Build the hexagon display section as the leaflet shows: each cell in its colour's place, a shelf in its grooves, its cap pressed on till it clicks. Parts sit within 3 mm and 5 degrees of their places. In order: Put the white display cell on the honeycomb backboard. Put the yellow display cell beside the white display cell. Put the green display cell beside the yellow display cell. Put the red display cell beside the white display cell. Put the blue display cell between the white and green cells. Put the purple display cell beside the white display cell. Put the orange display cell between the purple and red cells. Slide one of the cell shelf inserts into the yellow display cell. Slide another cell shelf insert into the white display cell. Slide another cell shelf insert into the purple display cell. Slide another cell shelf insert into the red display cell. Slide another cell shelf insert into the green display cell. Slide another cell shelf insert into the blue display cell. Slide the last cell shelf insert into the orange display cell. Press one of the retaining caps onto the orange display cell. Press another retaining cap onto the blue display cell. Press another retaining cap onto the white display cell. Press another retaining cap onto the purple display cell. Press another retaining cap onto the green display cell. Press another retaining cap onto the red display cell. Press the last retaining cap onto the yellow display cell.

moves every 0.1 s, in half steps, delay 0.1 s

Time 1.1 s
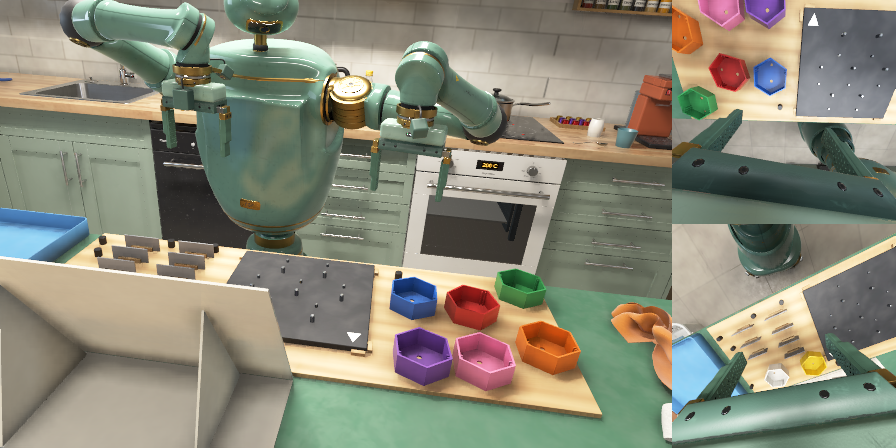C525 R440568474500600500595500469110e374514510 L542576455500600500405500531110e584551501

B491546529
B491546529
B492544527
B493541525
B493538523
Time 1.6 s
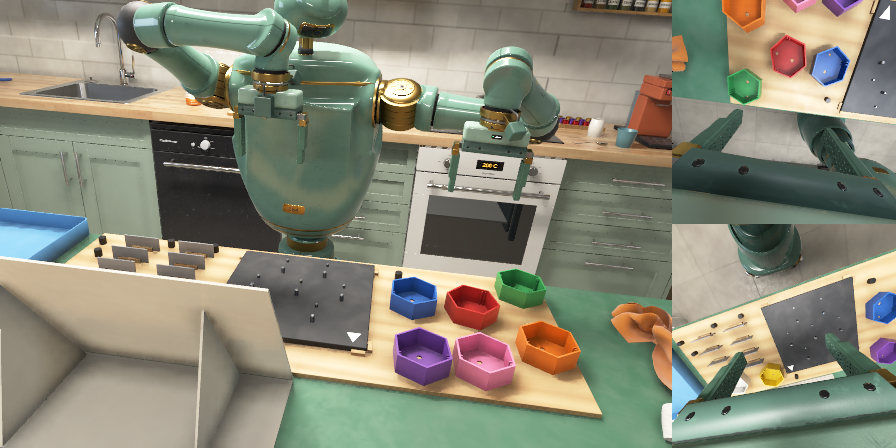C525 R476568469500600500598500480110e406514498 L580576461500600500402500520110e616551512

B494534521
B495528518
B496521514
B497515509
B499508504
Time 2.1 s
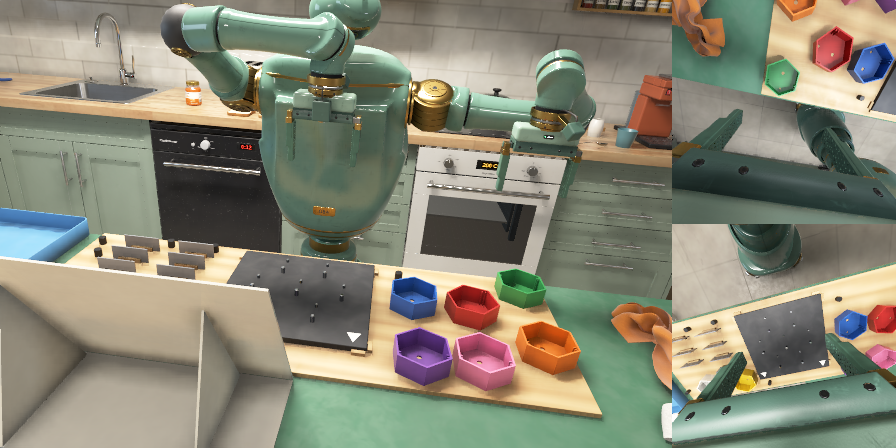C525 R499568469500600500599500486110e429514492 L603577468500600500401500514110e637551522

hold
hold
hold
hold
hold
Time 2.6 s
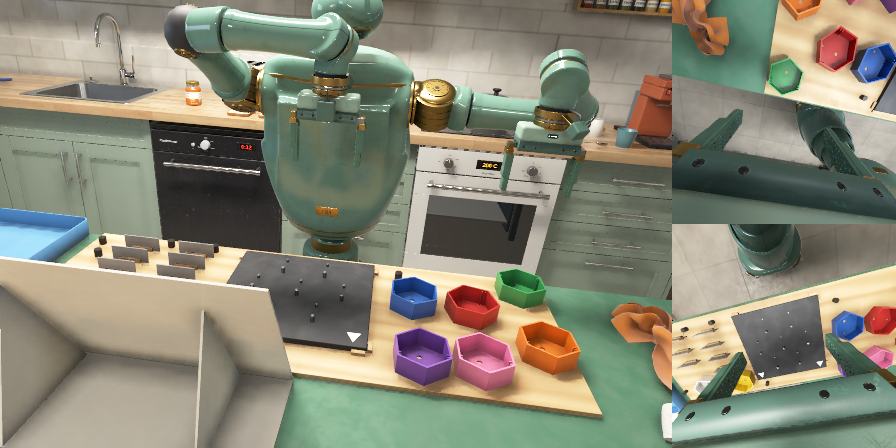C525 R500568469500600500599500487110e432514492 L604576468500600500401500513110e640551523

hold
hold
E492500
E468499
E436499
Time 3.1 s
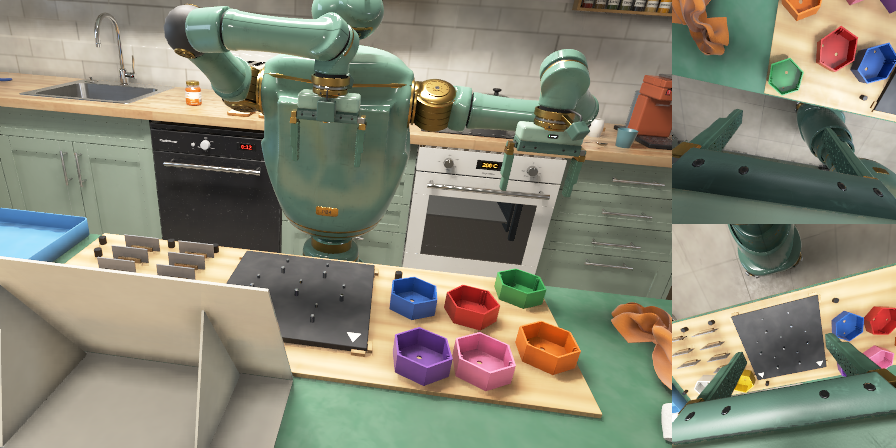C525 R500568469500600500599500487110e432514492 L604576468500600500401500513110e640551523

E407498
E393498
E399498
E424498
hold
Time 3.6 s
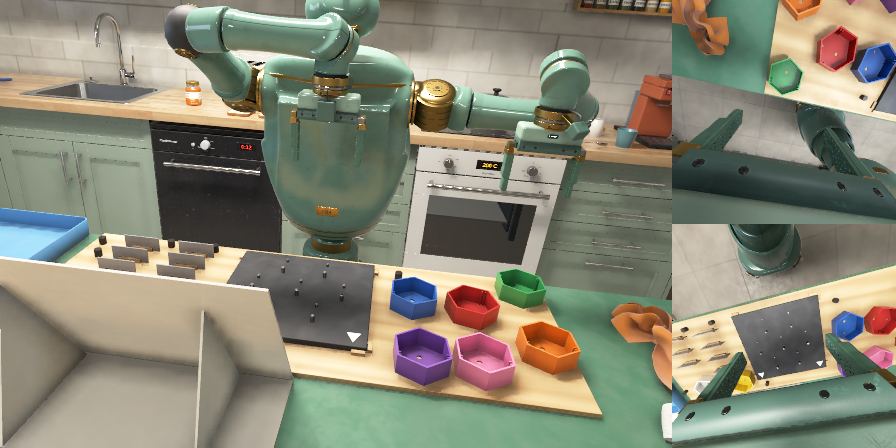C525 R500568469500600500599500487110e432514492 L604576468500600500401500513110e640551523

hold
hold
hold
hold
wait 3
L496502497500500502500
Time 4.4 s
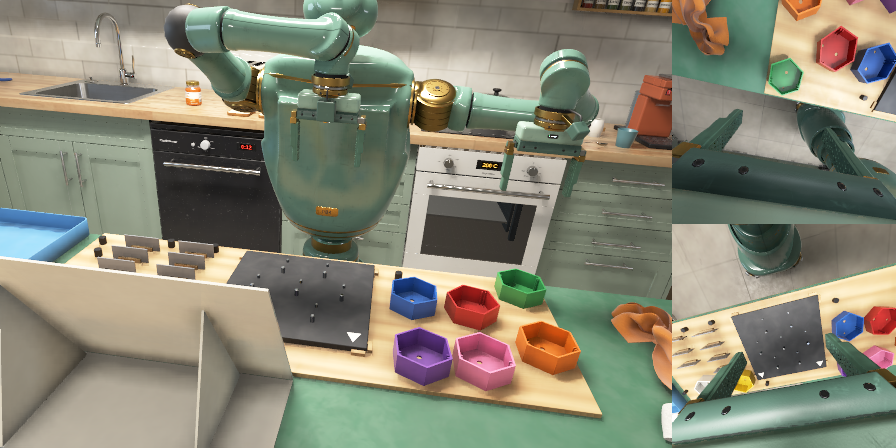C525 R500568469500600500599500487110e432514492 L604576468500600500401500513110e640551523

L491508489503500506500
L484514482505500507500e496504480
L474520473505500509500e490504471
L469520464505500509500e487506463
L465524458505502509500e482504456
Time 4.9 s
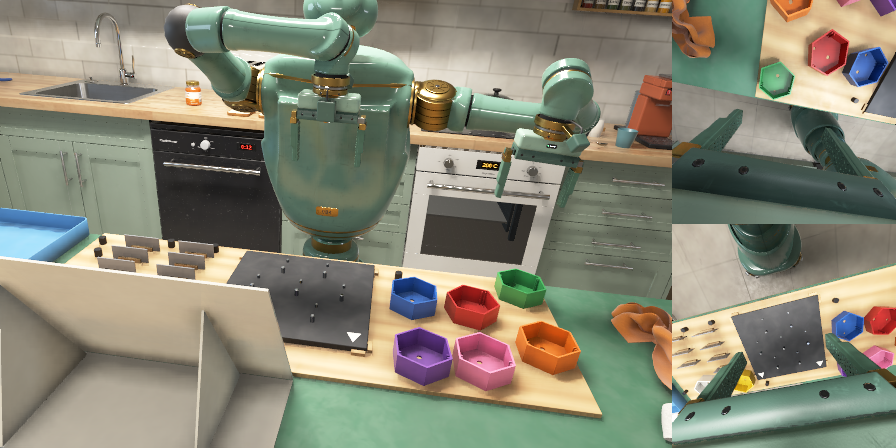C525 R500568469500600500599500487110e432514492 L599580463494600504401493513110e638552519

L462524452503502510500e480498454
L461522446503502506500e478490452
L465518444e473482449
L471514443498500498500e474474457
L481510444495498495500e475468463
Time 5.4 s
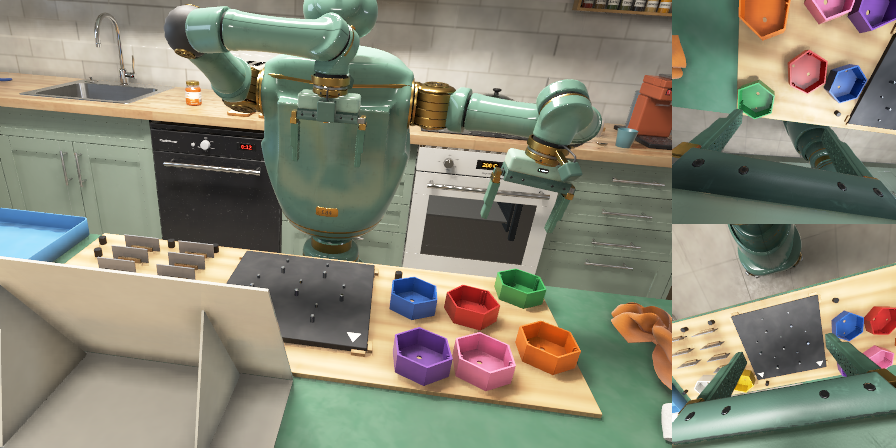C525 R500568468500600500599500487110e432514492 L590586449489599508402488514110e632550505

L491504447493498491500e473464463
L498500450493498489500e476468471
L503496457491498489500e481468480
L506492467491498489500e487468490
L507492477493498493500e489480489
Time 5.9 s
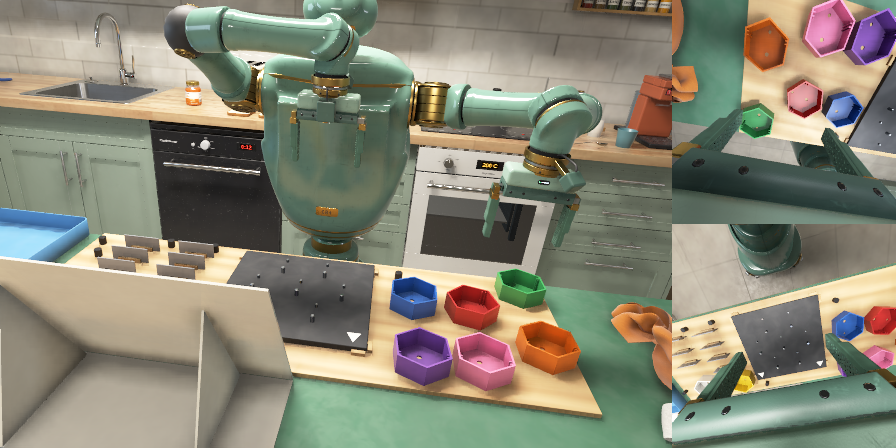C525 R500568468500600500599500487110e432514492 L588587435497600503401497513110e625542496

L504496487496500497500e496490497
L503498496
hold
hold
hold
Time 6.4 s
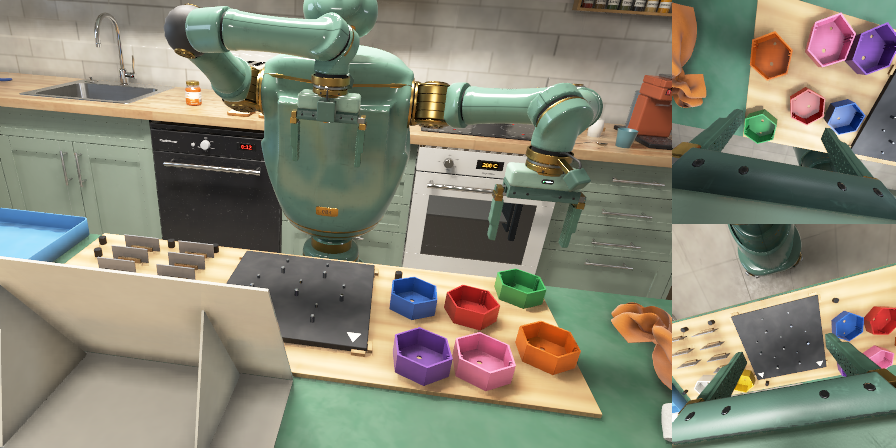C525 R500568469500600500599500487110e432514492 L589587433500600500401500512110e624538495

hold
hold
R500504500 L500506502
R500520500e500514496 L500520500502500500500e501528494
R500538498e497530492 L500538498e503552490
R500550498502500500500e496542486 L500552498e507564491
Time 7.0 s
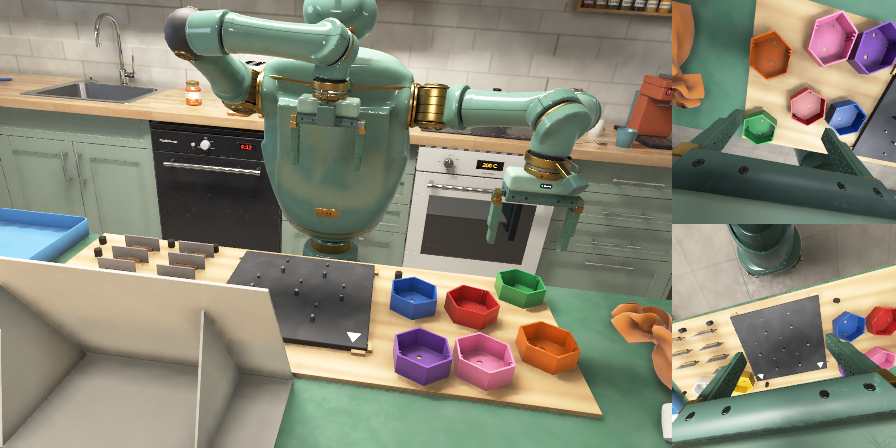C525 R500571469500600499599500487110e432515491 L589590433500600501401500512110e624541495

R500552498e496544484 L500554498e507560493
R498546502e496540486 L498546502e507554493
R499538504e496538486 L499538504e507550493
R500536502e496538486 L500536502e507550495
R500528502e497532490 L500528502e505546495
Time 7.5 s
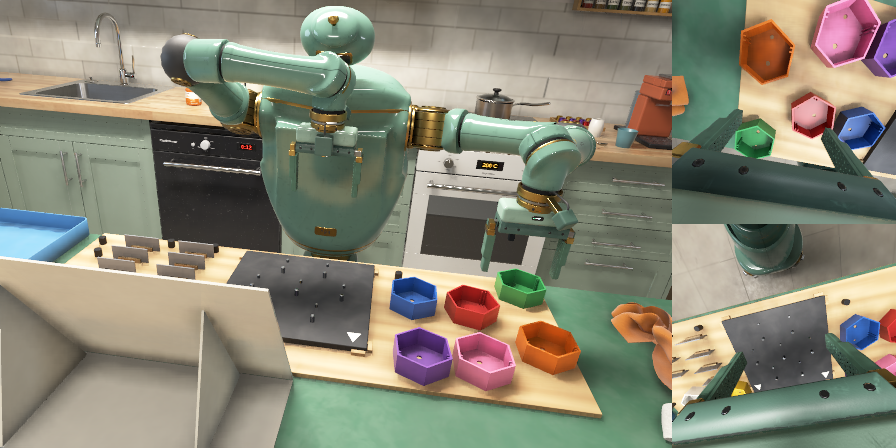C525 R500584468500600500599500487110e431527488 L589603432500600501401500512110e626557493

R501512506498500500500e498518496 Le506532497
hold
hold
hold
hold
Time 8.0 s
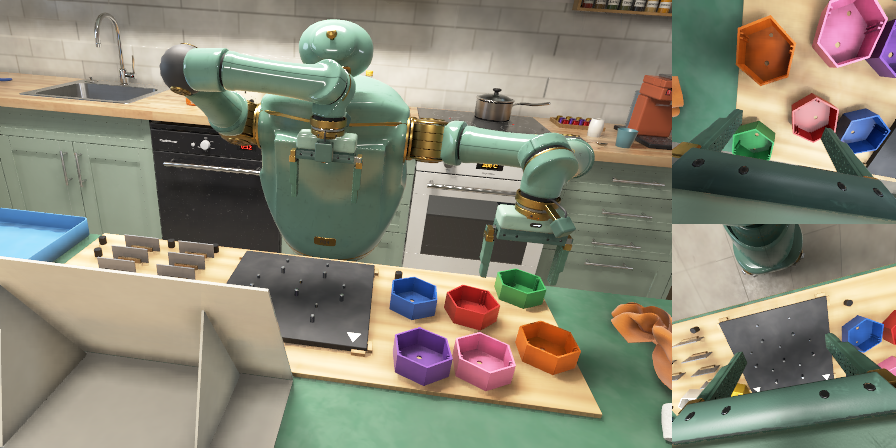C525 R500587469500600499599500487110e430531486 L589606433500600501401500512110e627563492

R483494492500514500460 L500502500500500500460
R466486486500532500460 L500500502498500500460
R447486478500546500460 L498498502498500500460
R434492470500554500460 L498498502500500500460
R421498464500564500460 L498500500502500500460
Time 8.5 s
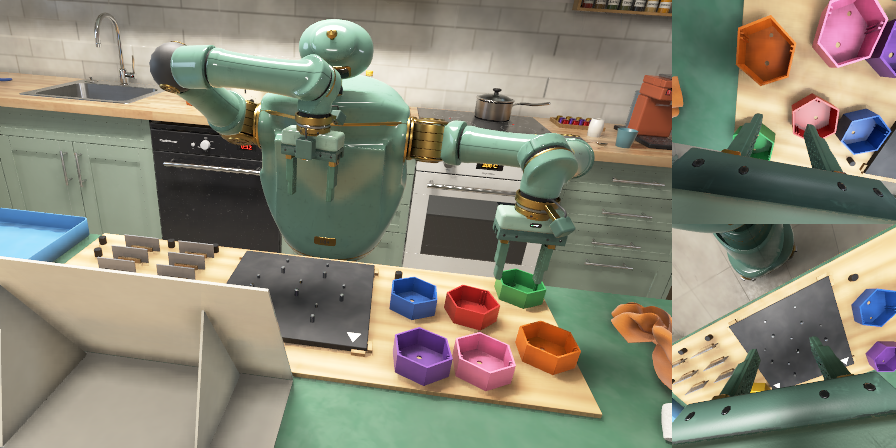C525 R491585465500600499592500461070e425531488 L589606433500600500401500512044e627564492

R410502459500570500460
R406504459500570500500
R406506459500570502460
R408510457500572502481
R410514457500572502500
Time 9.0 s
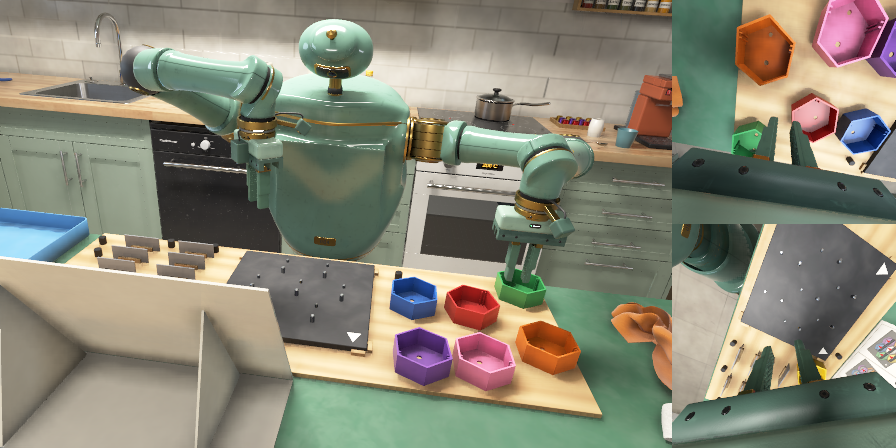C525 R467586454500600500549500413019e408534493 L589606433500600501401500512018e627563492

R408516459500572500500
R408518459500572500500
R408522459500570502500 L500498502
R410526459500570502500
R412528461498572502500
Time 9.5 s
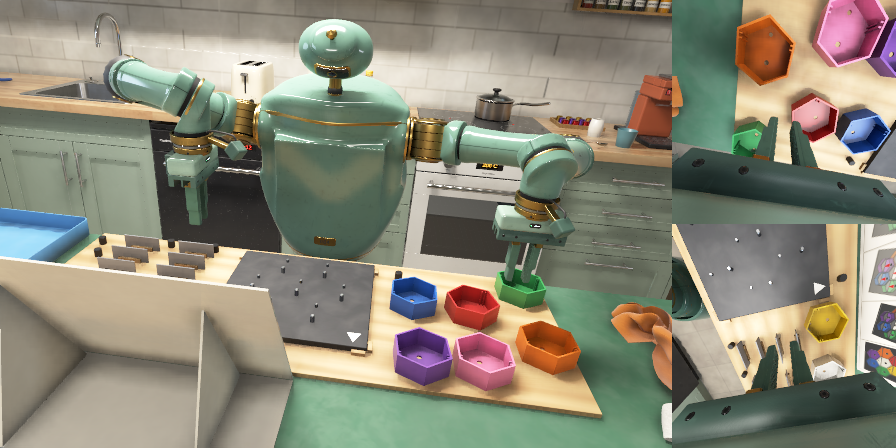C525 R441592442501600501482501402018e397539498 L589606433500600501401500512018e627563492

R412532461498570502500
R414540460498570500500
R419546462498572500500
R427554465500572500500
R438560469500570502500
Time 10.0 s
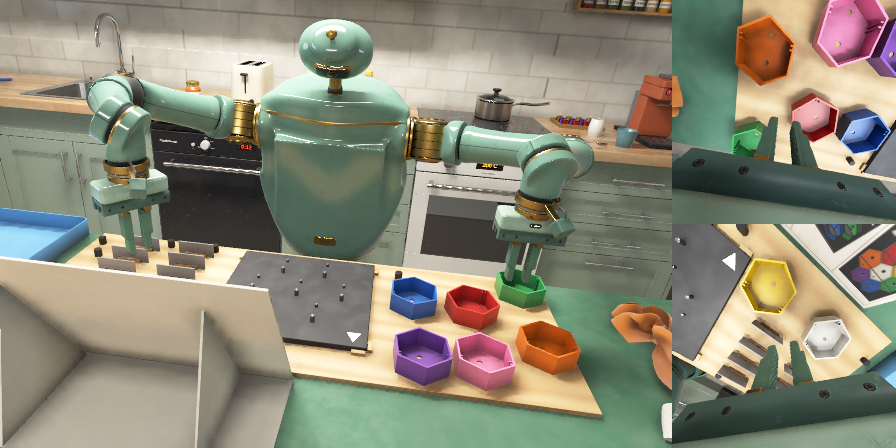C525 R418602432501600500424501435018e392547499 L589606433500600501401500512018e627563492

R455558479498564502500
R472552487498556500500
R485542494498544500500
R496534497498532500500
R500518498498518500500
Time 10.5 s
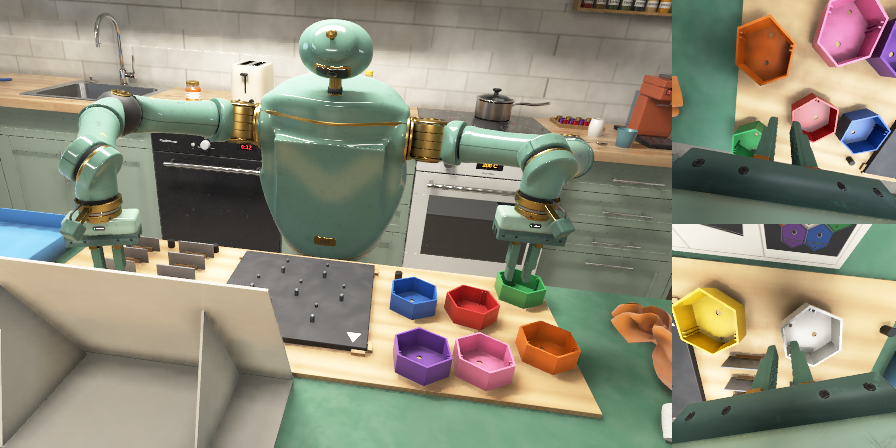C525 R408617427500600500401500483018e390557497 L589606433500600501401500512018e627563492

hold
hold
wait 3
R502498502 L500498502
hold
hold
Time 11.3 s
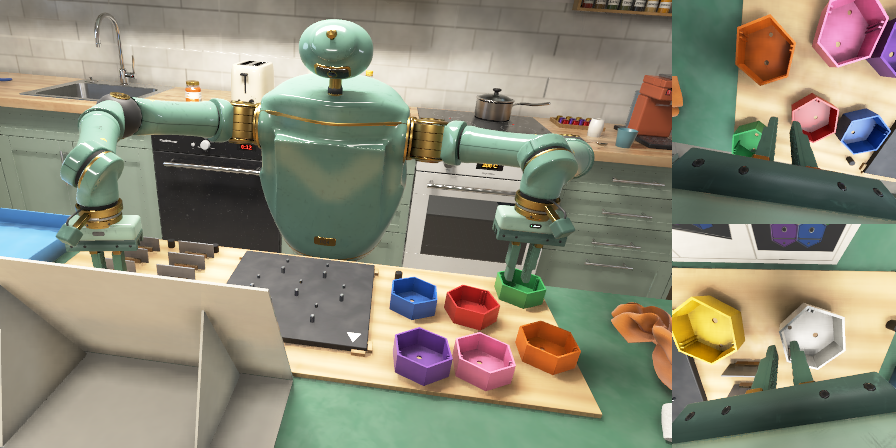C525 R409618427500600499401500488018e390558497 L589606433500600501401500512018e627563492

hold
R498508502500500502500
R498518502
R500522502
R500520502
R500516502
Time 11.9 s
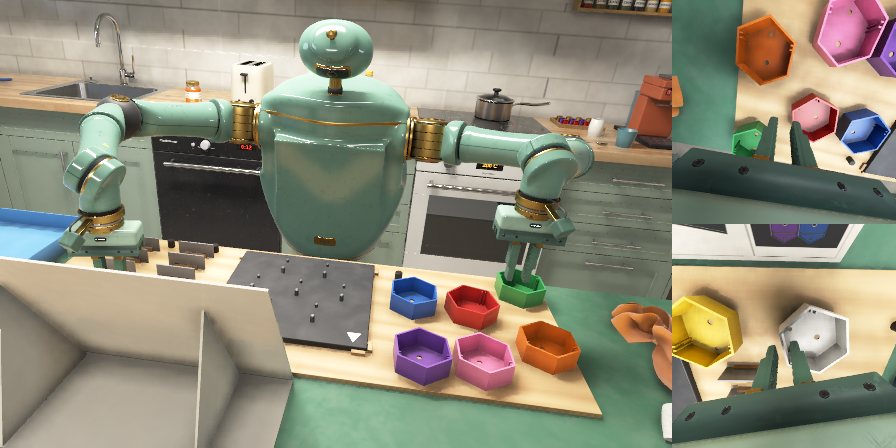C525 R409621427499600499401499488018e390559497 L589606433500600501401500512018e627563492

R500512500
hold
hold
hold
R500498502500500500482
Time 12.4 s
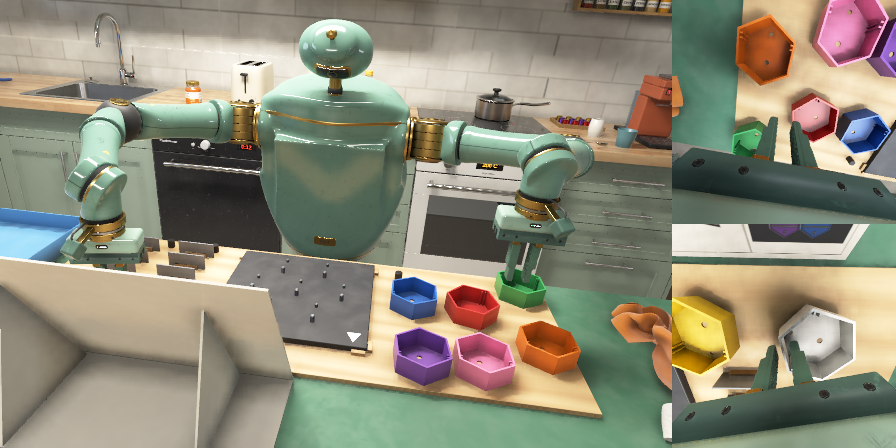C525 R409624427499600499401499488018e390561497 L589606433500600501401500512018e627563492

hold
R498500502
hold
hold
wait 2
R500492500
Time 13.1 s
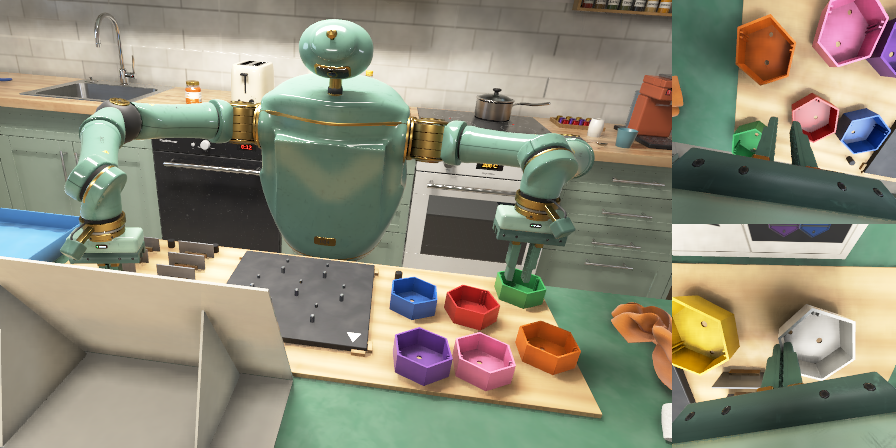C525 R408624427500600499401499488002e389561497 L589606433500600501401500512018e627563492

R502484502500498500500
R508472503500488500500
R515462506500478500500
R534458514500466500500
R555458519500456500500
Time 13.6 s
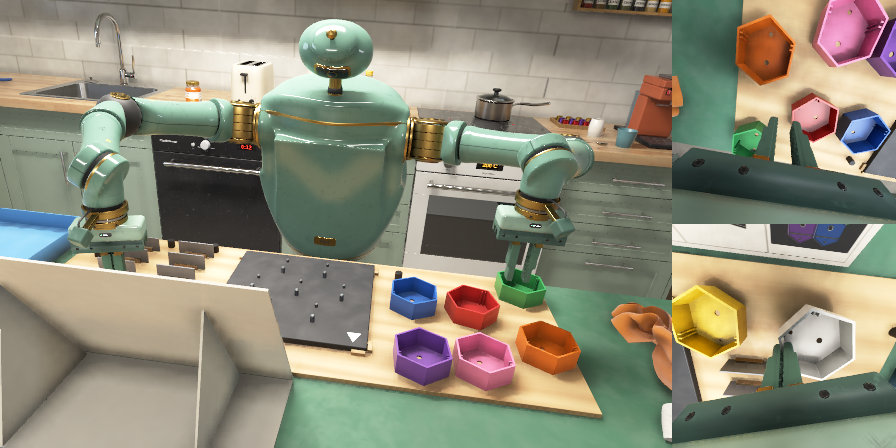C525 R411618428500600499403500476002e390558497 L589606433500600501401500512018e627563492

R574462525500448500500
R587468532502446500500
R591476533502444500500
R595484533500444500500
R595488533500444500500
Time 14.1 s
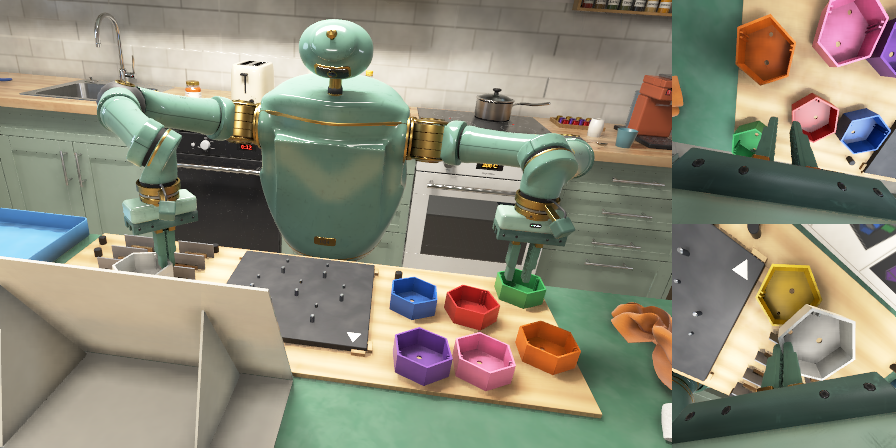C525 R433610435499600500427499432002e393552496 L589606433500600501401500512018e627563492

R595490535500444498500
R595494535500444498500
R595498533502444500500 L500498502
R595502533502444500500
R593506533500444498500
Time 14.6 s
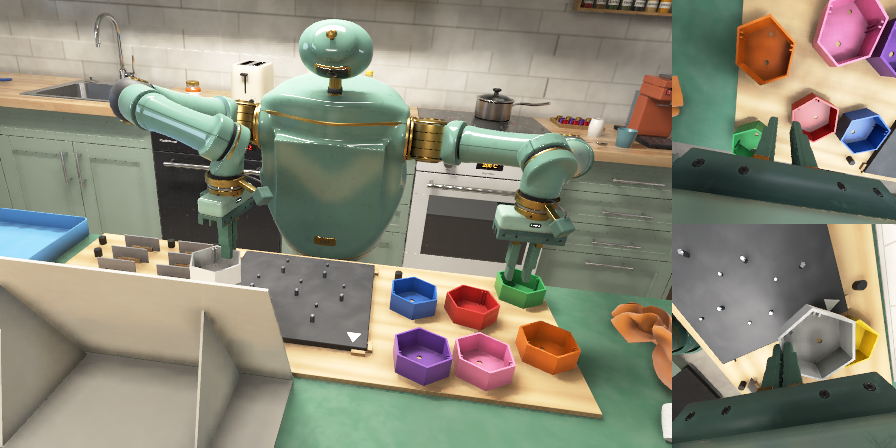C525 R459608444499600500472500404002e402548490 L589606433500600501401500512018e627563492

R591510533500444498500
R587514532500444500500
R572516525500450500500
R555518519500456498500
R534522514500464498500
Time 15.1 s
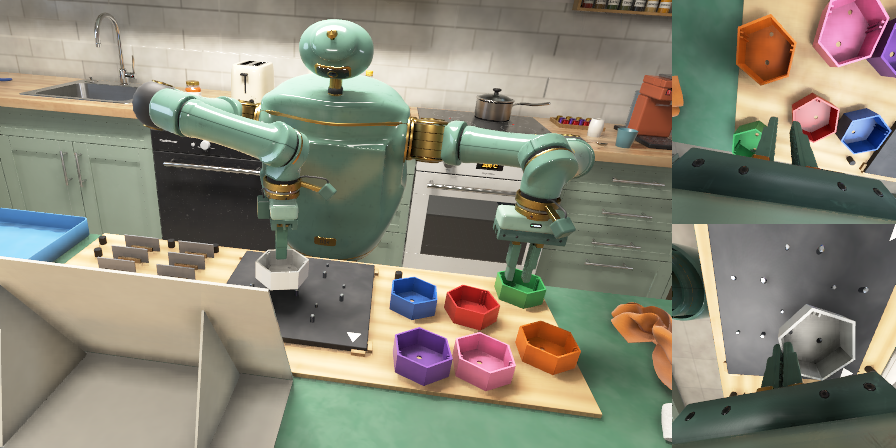C525 R482612451499600500523500403002e416548483 L589606433500600501401500512018e627563492

R519522508500474498500
R508512503500486500500
R504504501
hold
R498498502
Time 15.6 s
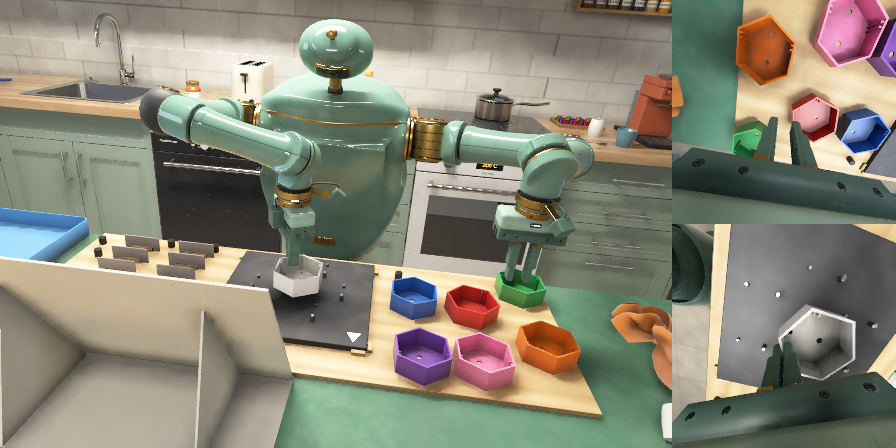C525 R486616453500600500539500408002e420550481 L589606433500600501401500512018e627563492

hold
R498504502500500498500
R498510502
R498514502
R500518502
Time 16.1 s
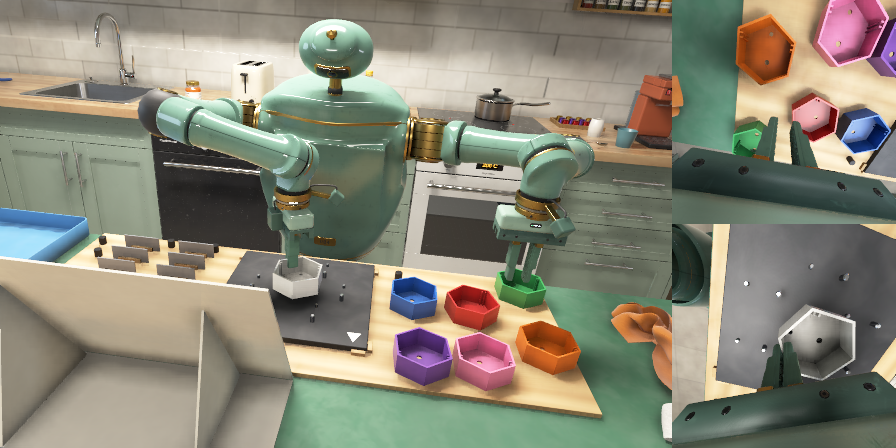C525 R485618453500600500539500408002e420551481 L589606433500600501401500512018e627563492

R500518502
R500514502
hold
hold
hold
R500500502500500500516
